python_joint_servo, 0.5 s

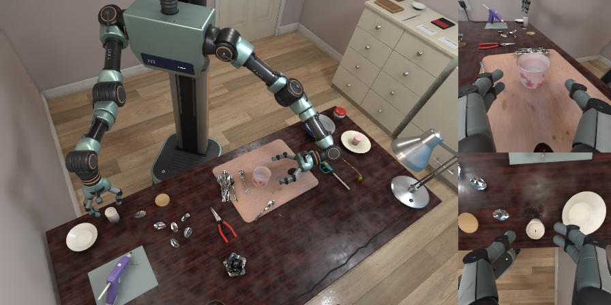R joints 59 -16 37 -2 -87 58, 693 -36 858, 14 15 -98, 71 -70 0, 62, tips 0 -40 146, 12 39 146, -12 39 146. L joints -7 62 36 137 -103 -36, 319 562 823, 40 -85 -35, -91 -43 1, 100, tips 0 59 145, 12 -58 146, -12 -58 146. Torso joints 662. Camera 1046 450 1830, -60 -10 -80, -25 97 7
right.servo_j([1.034, -0.283, 0.642, -0.030, -1.516, 1.014])
right.gripper.move(0.062)
right.move_thumb(0.000, -0.040, 0.146)
right.move_index(0.012, 0.039, 0.146)
right.move_middle(-0.012, 0.039, 0.146)
left.servo_j([-0.130, 1.074, 0.632, 2.394, -1.804, -0.626])
left.gripper.move(0.100)
left.move_thumb(0.000, 0.059, 0.145)
left.move_index(0.012, -0.058, 0.146)
left.move_middle(-0.012, -0.058, 0.146)
torso.move(0.662)

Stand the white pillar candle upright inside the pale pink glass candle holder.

right.servo_j([1.034, -0.273, 0.537, -0.024, -1.411, 1.008])
right.gripper.move(0.056)
right.move_thumb(0.000, -0.037, 0.145)
right.move_index(0.012, 0.036, 0.147)
right.move_middle(-0.012, 0.036, 0.147)
left.servo_j([-0.227, 1.036, 0.841, 2.439, -1.626, -0.582])
left.gripper.move(0.091)
left.move_thumb(0.000, 0.054, 0.146)
left.move_index(0.012, -0.054, 0.147)
left.move_middle(-0.012, -0.054, 0.146)
